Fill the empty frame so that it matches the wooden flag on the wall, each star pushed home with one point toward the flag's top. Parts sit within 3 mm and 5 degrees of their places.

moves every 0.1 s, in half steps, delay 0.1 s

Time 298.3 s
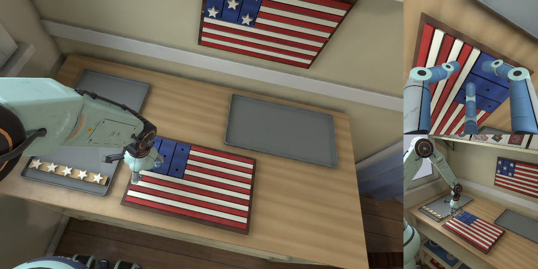C562 R465682313497600499527502596041t500471646i525515646m475514647e442546272

R413502490501502498500
R413500490501502498500
R413502490501502498500
R419516491501502498500
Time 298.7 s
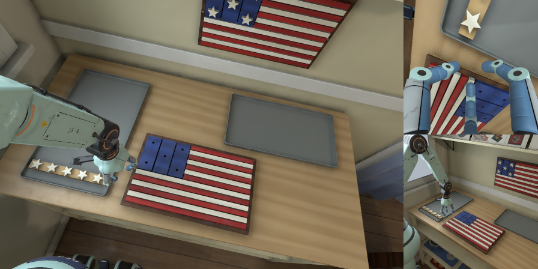C562 R448682311499600500528501596041t500471646i525515646m475514647e434543272

R430532494
R456528497
R478516500
hold
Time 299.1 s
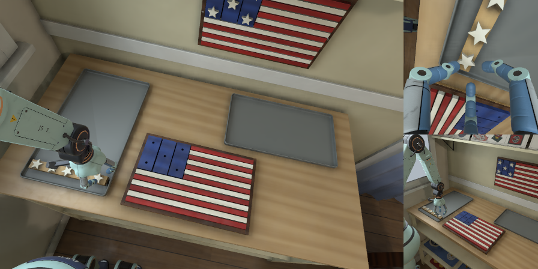C562 R433687309500600500529500596041t500471646i525515646m475514647e426545276

R498502499500500500500
hold
hold
R501506498500498500500
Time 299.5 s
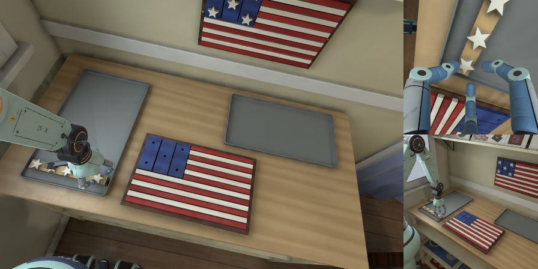C562 R433688309500600500529500596041t500471646i525515646m475514647e426545276

R502512497500496500500
R502516497
R501516498
R500512500
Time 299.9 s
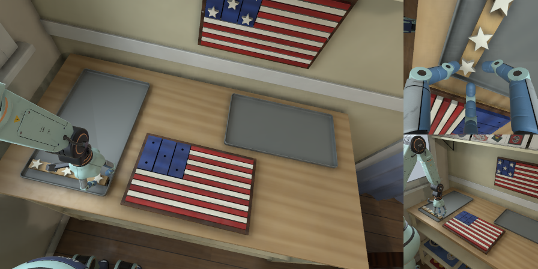C562 R433690309500600500528500596041t500471646i525515646m475514647e427547279

R500508500
R500504500
hold
hold
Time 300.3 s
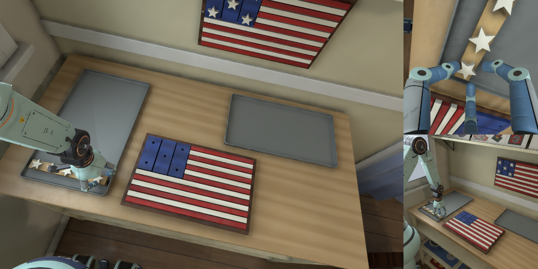C562 R433692309500600500528500596041t500471646i525515646m475514647e427548279

Rt500505500i496497500m505497500
R499500502500498500500t500511500i491494500m510494500
Rt500511500i491494500m510494500
Rt500500499i499499499m502499498
Rt500502498i496498497m505497496
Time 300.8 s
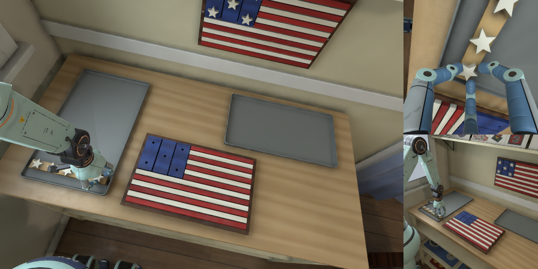C562 R433692309500600500527500596024t500480647i517510646m483510647e427548280

Rt500508494i489494492m511493492
Rt500517493i481489490m519489490
Ri485491493m515491493
Ri493492497m508491496
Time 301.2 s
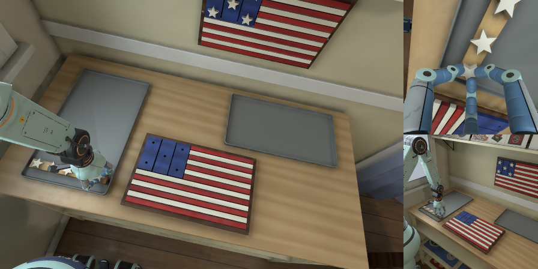C562 R433692309500600500527500596013t500481644i510508641m491508642e427548280

Rt500514494i495491497m505490496
Rt500497499i504502499m496502499
Rt500495498
Rt500495498i504503499m496503499
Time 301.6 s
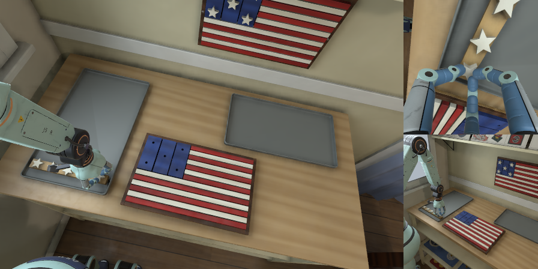C562 R433692309500600500527500596013t500480644i508508641m493509641e427547279

R500502500t500494498i504503499m496503499
Rt500492502i507503503m493503503
Rt500494503i504499503m495499503
Ri500497502m498497502
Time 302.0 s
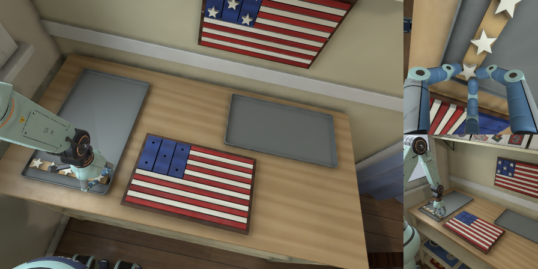C562 R433692309500600500527500596024t500474643i513511641m488512641e427548280

Rt500499502i499497502m500497502
hold
Ri501500502m500500502
Ri502501502m499500502
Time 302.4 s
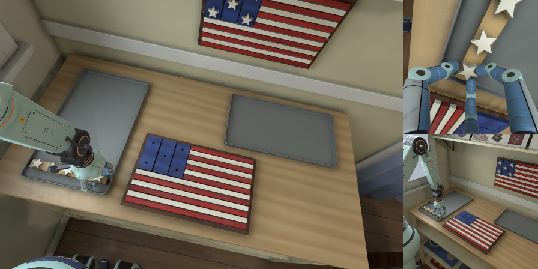C562 R433692309500600500527500596027t500470647i515509645m485509645e427548280

hold
Ri501500501m499500501
hold
R501502503500498500500
R501504506502494501500
hold
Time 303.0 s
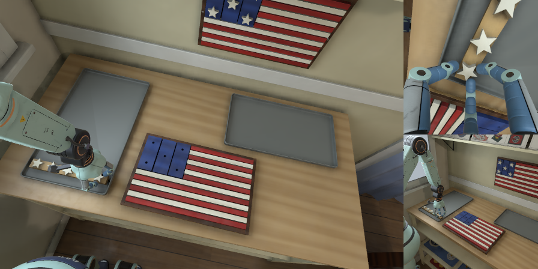C562 R433692309500600500526500597029t500470647i517510646m484509646e427548280

hold
Rm499502501
Ri499501501m499503501
Rt500504501i497499500m504500500
Ri497500500m504500500
Rt500504500
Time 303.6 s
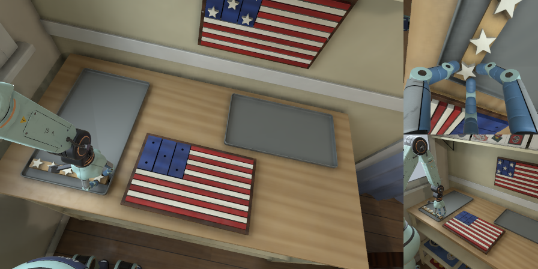C562 R433692310500600501524499597026t500472647i516509647m485509646e427548280

Rt500506499i500501501m500500501
Ri502501501
Rt500505500i503501502m498501502
Rt500506499i504501501m497501501
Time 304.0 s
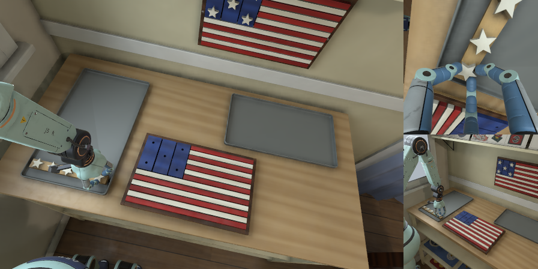C562 R433692309500600501524499597021t500477647i514509647m487509647e427548280

hold
hold
Rt500502499
Rt500502498
Rt500503498i501500501m499500501
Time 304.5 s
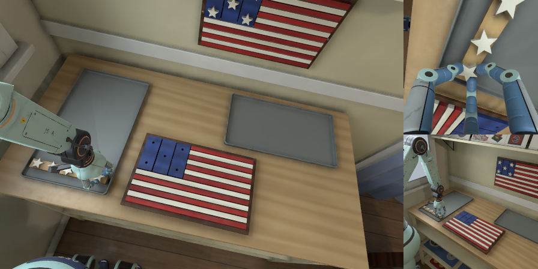C562 R433692309500600501524499597022t500478647i516510647m486509647e427548280

Ri501500500
Rt500504498m500501500
R500500500t500504499
R500496500t500500501
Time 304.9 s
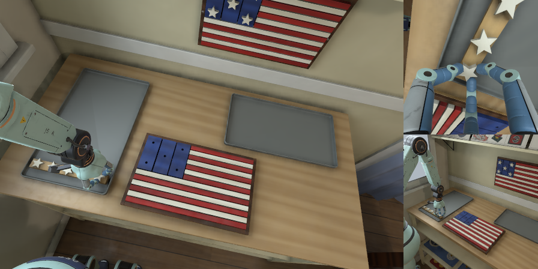C562 R433692309500600501524500597021t500479646i516509647m487510647e427548280

R502494501m501500500
R502492501t500499502i499500500
R500494500
Rt500501500m501500500
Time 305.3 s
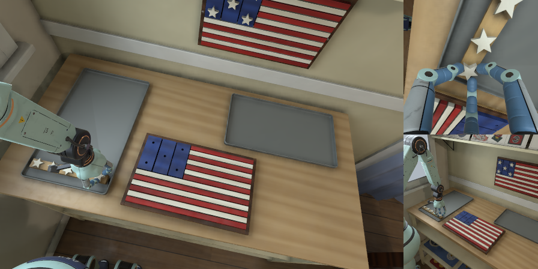C562 R433691310500600501524499597022t500478648i517510647m487510647e427547279

hold
hold
Rt500500499
hold
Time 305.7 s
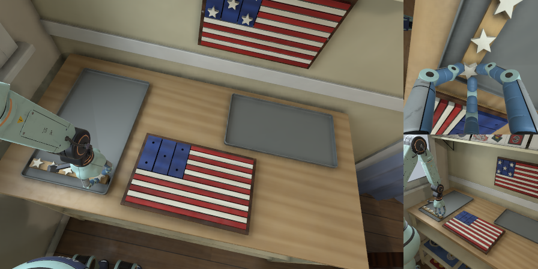C562 R433691309500600501524499597021t500479647i516510647m488510647e427547279

R500506500
R500510500
R500506500
hold
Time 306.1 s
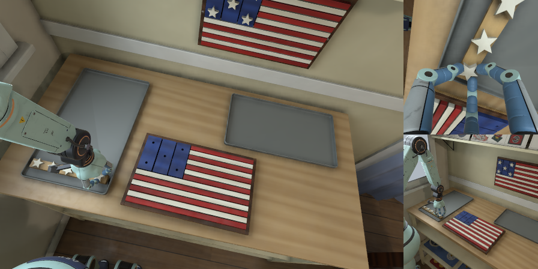C562 R433692309500600501524500597021t500479647i516510647m488510647e427548279

Rt500501499
Rt500502499
hold
Rt500493503i508504503m492504503
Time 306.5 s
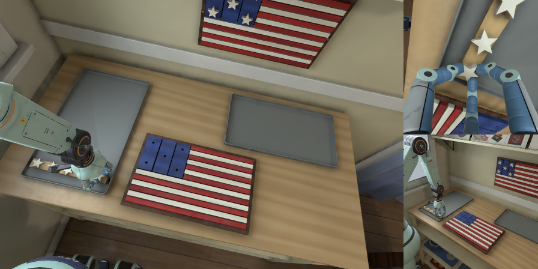C562 R433692309500600501524499597021t500479646i516510647m488510647e427548280

Rt500475506i525514505m473514506
Rt500456505i536520504m453524503
Rt500450498i544525498m448527498
Ri534519495m463519495
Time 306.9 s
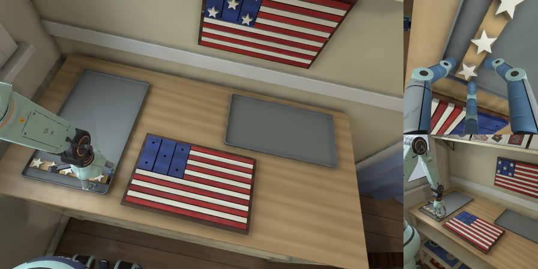C562 R433692309500600501524499597067t500455653i536521652m468521653e427547279

Rt500480495i521512495m477512494
Rt500492497i510506497m488506496
Rt500496498m495502498
Ri501501499m499500499
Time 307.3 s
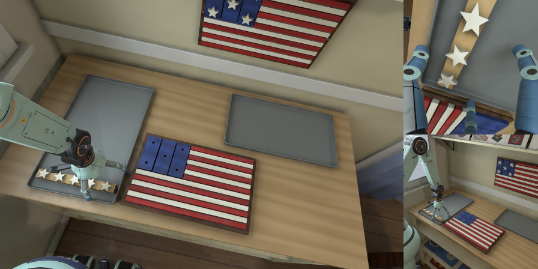C562 R433692309500600501524499597142t500419647i570541647m429541647e427548280

Rt500502500i497498499m504498500
Rt500515500i490494499m511494500
Rt500513500i490495500m510494500
Rt500510500i490495500m509495500
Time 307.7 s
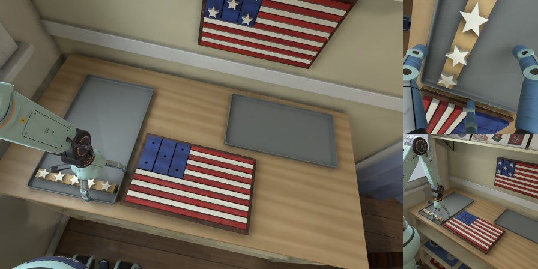C562 R433692309500600501524499597131t500427647i564537647m436537647e427548280

Rt500505500i490494500m509495500
Rt500504500i490494500m510494500
Rt500505500i490494500m510495500
Rt500506500i490494500m510495500
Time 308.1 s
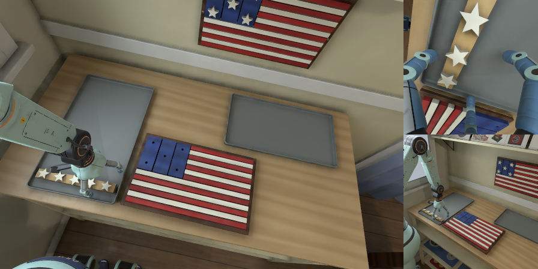C562 R433692309500600501524499597110t500435647i553531647m446531647e427548280

Rt500507500i490494500m510494500
Rt500508500i490494500m510494500
Rt500508500i490494495m510494497
Rt500509500i490494491m510494492
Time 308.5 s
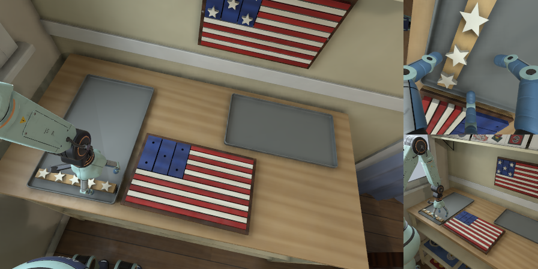C562 R433692309500600501524499597087t500443647i542524647m457525647e427548280

Rt500509500i489493487m510494489
Rt500509498i491495490m510494489
Rt500512492i497498494m503498494
Rt500512488i497499498m503498496
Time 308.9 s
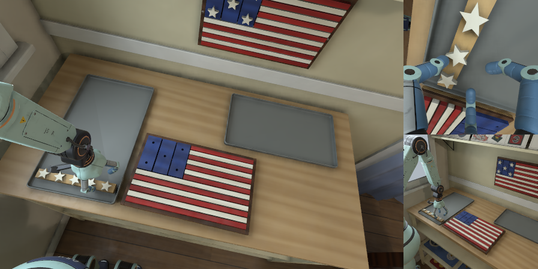C562 R433692309500600501524499597056t500456646i527515634m472516635e427548280

Rt500512488m502499498
Rt500508496m501499500
Rt500500503i495497498m504498498
Rt500497503i500499500m501499500
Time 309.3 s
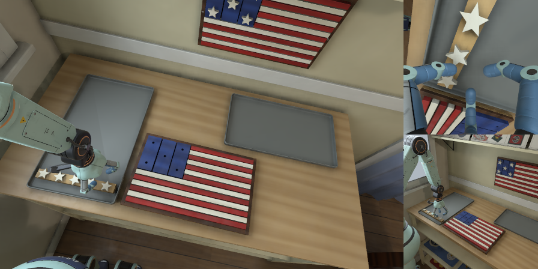C562 R433692309500600501524499597044t500469635i525515632m474515633e427548280

Rt500501497
Rt500504495i502501501
Rt500502497i498499499m503499499
Rt500499499i500501500m500501500
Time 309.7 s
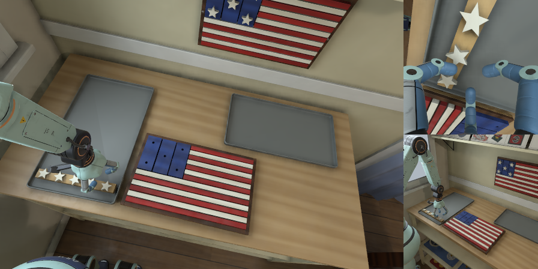C562 R433692309500600501524499597042t500470633i525514632m475514632e427548280

Rt500501499
Rm499501501
hold
Rt500501500
hold
R501500498t500504501i498498501m503498500
R511500488498496499500t500502500i498499500m502498499
R522498474498492499500t500502500m502498500
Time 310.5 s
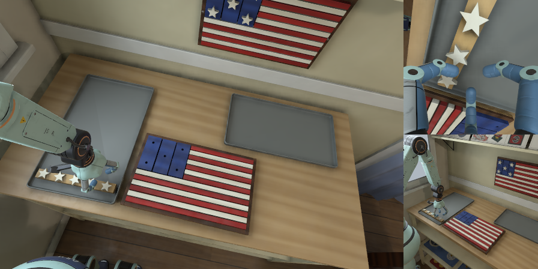C562 R433692309500600501524500597039t500473633i524514633m476514633e428547279

R529500464t500501499i498499499m502499499
R529504464t500501500i498499500m502499500
R518504476t500501499i498499499m502499499
R507502493t500501500i499499500m501500500
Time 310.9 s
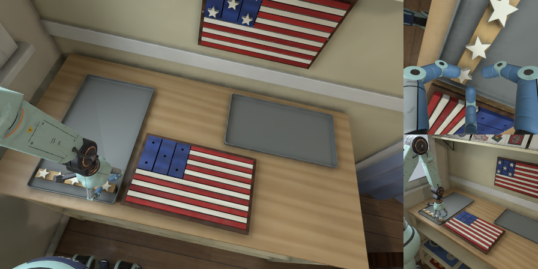C562 R439692302500600500521500598035t500474632i522513632m478513632e432547277

R501500498i498499499m502499499
Ri500500501m500500501
Rt500501500i499499500m502499500
R501504498i501500501m499500501
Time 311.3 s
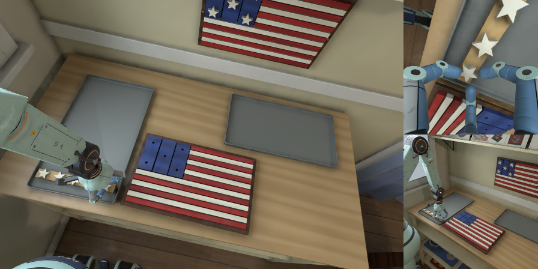C562 R440692301500600500521500598032t500475632i520512632m480512632e432546277

R503510499497498501500
R503514499
R503512499500500500500
R503510499
